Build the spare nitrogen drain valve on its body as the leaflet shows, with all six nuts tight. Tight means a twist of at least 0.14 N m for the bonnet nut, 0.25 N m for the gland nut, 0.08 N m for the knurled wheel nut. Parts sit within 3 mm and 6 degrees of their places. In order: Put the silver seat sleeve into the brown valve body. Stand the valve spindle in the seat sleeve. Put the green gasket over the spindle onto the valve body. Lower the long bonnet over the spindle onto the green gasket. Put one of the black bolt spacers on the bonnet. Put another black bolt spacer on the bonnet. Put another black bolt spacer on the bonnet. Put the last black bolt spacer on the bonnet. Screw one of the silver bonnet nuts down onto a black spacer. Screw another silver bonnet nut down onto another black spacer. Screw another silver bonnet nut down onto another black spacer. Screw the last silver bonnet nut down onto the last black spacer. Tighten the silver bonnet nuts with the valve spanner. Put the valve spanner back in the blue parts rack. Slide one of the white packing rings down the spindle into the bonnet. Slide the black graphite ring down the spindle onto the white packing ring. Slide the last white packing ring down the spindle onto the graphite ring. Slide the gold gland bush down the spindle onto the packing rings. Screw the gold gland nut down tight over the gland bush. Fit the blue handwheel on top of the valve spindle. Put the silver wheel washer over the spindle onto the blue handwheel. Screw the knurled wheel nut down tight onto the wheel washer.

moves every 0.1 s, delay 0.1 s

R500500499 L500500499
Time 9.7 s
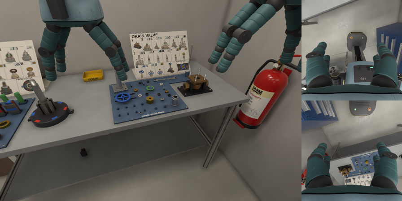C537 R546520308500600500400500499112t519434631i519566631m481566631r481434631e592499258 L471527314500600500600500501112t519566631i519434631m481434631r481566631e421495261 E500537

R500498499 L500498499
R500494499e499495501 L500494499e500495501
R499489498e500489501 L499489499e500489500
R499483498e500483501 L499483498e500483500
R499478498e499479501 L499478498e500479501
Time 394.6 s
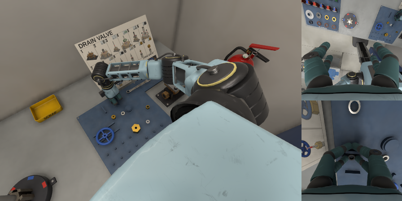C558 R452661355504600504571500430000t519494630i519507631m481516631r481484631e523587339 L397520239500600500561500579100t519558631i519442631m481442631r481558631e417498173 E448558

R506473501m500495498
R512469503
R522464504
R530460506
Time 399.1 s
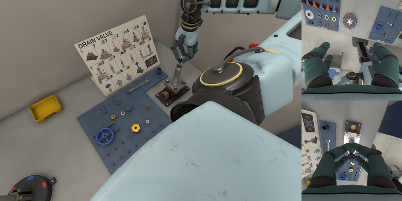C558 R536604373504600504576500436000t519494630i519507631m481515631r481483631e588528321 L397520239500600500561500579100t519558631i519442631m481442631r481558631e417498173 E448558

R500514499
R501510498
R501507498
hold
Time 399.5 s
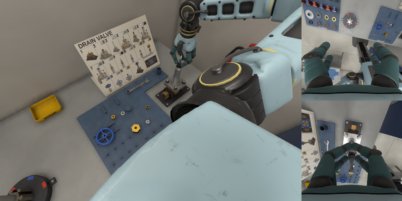C558 R536609373504600504576500436000t519494630i519507631m481515631r481483631e587528322 L397520239500600500561500579100t519558631i519442631m481442631r481558631e417498173 E448558

R500501499
hold
hold
hold
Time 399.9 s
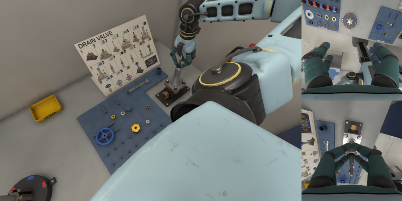C558 R536610373504600504576500436000t519494630i519507631m481515631r481483631e587529322 L397520239500600500561500579100t519558631i519442631m481442631r481558631e417498173 E448558

R500498498
R500495498t500497500i500501499m500498499r500502499
R500487499t500490501i500509500m500503500r500498500
R501477499t500485500i500514500m500506500r500495500
R501466499t500487500i500513501m500507500r500495500e505498492
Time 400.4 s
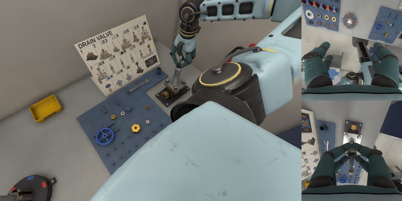C558 R536607373504600505576500436006t519488631i519511630m481517631r481482631e587528321 L397520239500600500561500579100t519558631i519442631m481442631r481558631e417498173 E448558

R500459498i500509501e505498492
R499458497t500497500m500502500e504498493
R496462496500498500500e501499497
R487468491500493500500
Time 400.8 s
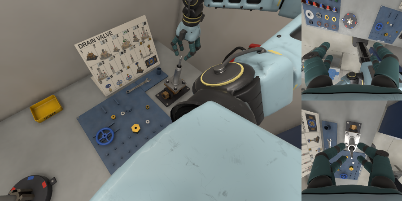C558 R536594373504600505577500436027t519478631i519521631m481522631r481478631e589527318 L397521239500600500561500579100t519558631i519442631m481442631r481558631e416499173 E448558

R478474486501487499500
R467483480501479499500
R459493476502473498500
R453506472503466498500
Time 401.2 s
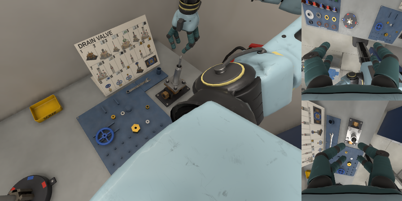C558 R527585368504600507587500451027t519478631i519522631m481522631r481478631e587528321 L397520239500600500561500579100t519558631i519442631m481442631r481558631e416498173 E448558

R449519470504459499500
R447532470505451500500
R447541470505446501500
R448546471506441502500
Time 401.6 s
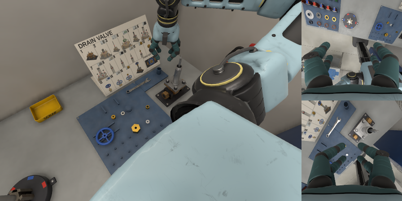C558 R509592359501599514600499501027t519478631i519522631m481522631r481478631e581534331 L397520239500600500561500579100t519558631i519442631m481442631r481558631e417498173 E448558

R449548471506439504500
R450549471505438505500
R451550472504438506500
R452551472504439507500
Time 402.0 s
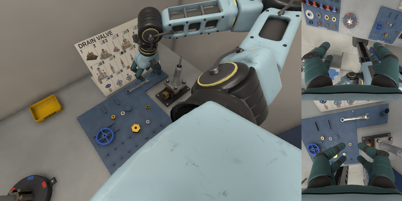C558 R491610349486598515573500568027t519478631i519522631m481522631r481478631e573545340 L397520239500600500561500579100t519558631i519442631m481442631r481558631e417498173 E448558

R452552474503440507500
R453553474502443507500
R456555476501446507500e466544509
R462553479500454507500
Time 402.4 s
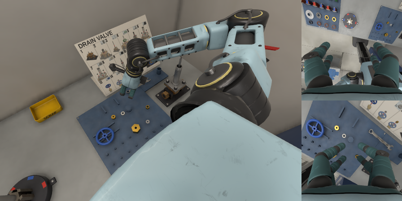C558 R473628340473596502510501600027t519478631i519522631m481522631r481478631e561562345 L397520239500600500561500579100t519558631i519442631m481442631r481558631e417498173 E448558

R469550483500462506500
R478545488500471504500
R485539492500478503500
R492530495500487502500
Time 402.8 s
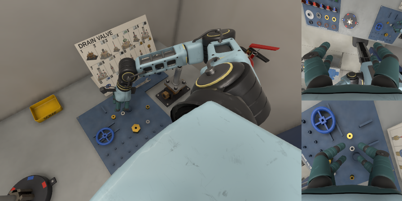C558 R462645334469594488465501594027t519478631i519522631m481522631r481478631e552573345 L397520239500600500561500579100t519558631i519442631m481442631r481558631e417498173 E448558

R497521497
R500513498
R501507499
hold
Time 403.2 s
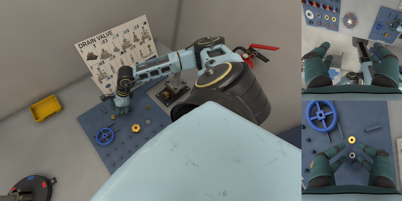C558 R461653333469594485457501590027t519478631i519522631m481522631r481478631e550576344 L397520239500600500561500579100t519558631i519442631m481442631r481558631e417498173 E448558

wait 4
R501500500
hold
hold
hold
R501507500t500502500i500496499m500497500r500504499
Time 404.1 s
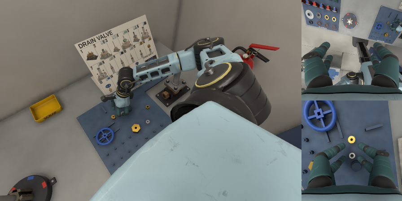C558 R461654333469594485457500591027t519478631i519522631m481522631r481478631e550576344 L397520239500600500561500579100t519558631i519442631m481442631r481558631e417498173 E448558

R501515501t500505499i500490497m500492498r500509498
R501519501t500502500i500496499m500497499r500504499
R501517500t500499501i500502501m500501501r500499501
R501510499t500498501r500496501
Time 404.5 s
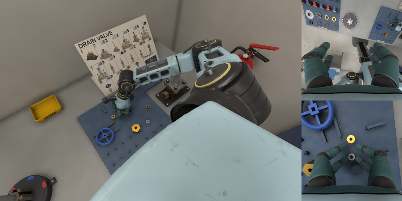C558 R461659334469594485457501591020t519481631i519517630m481518630r481483630e548578343 L397520239500600500561500579100t519558631i519442631m481442631r481558631e417498173 E448558

Ri500504501m500503501
hold
Rm500503501
R501501500r500498501
Rt500505500i500495500m500497501r500503501
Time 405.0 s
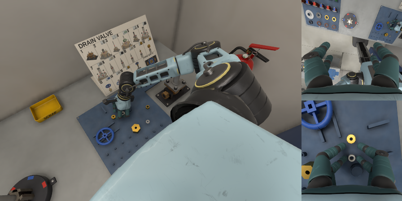C558 R461660334469594485457500590025t519479631i519520631m481519631r481480631e548579343 L397520239500600500561500579100t519558631i519442631m481442631r481558631e417498173 E448558

Rm500496501r500504501
Rt500505500i500495500m500496500
Rt500506500i500495500m500494500r500506500
Rt500505500i500495500m500494500r500506500
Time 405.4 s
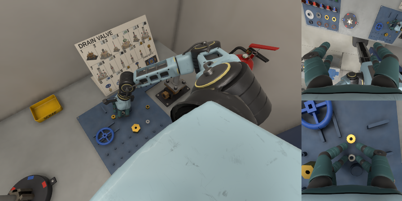C558 R461660334469594485457500591014t519485631i519515631m481516631r481483632e548579343 L397520239500600500561500579100t519558631i519442631m481442631r481558631e417498173 E448558

Rt500506500i500495500m500499500r500502500
Rt500506500i500495500r500501499
Rt500506500i500495500
Rt500505500i500495500
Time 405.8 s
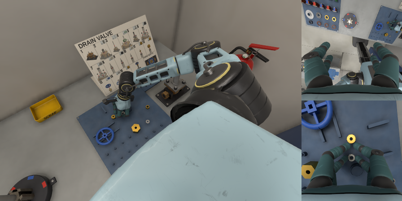C558 R461660334469594485457500591001t519492631i519510631m481515631r481483631e548579343 L397520239500600500561500579100t519558631i519442631m481442631r481558631e417498173 E448558

Ri500495500
Rt500502499i500497499m500497499r500504499
Rt500505497i500493496m500491497r500509497
Rt500503498i500496497m500494498r500506498
hold
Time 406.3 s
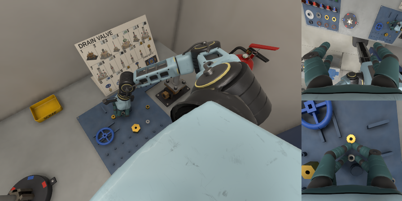C558 R461660334469594485457500591000t519495631i519507631m481515631r481483631e548579343 L397520239500600500561500579100t519558631i519442631m481442631r481558631e417498173 E448558

hold
R501500499
R501498499
R501496500
R501493500
R501492499
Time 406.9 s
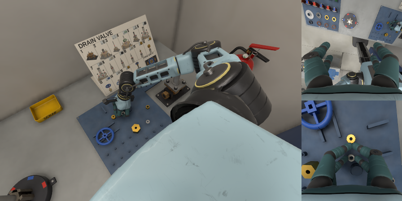C558 R461659334469594485458500591000t519495631i519508631m481514631r481483631e549578343 L397520239500600500561500579100t519558631i519442631m481442631r481558631e417498173 E448558

R500491499t500502499
R500492499
R500493499
Ri500497499
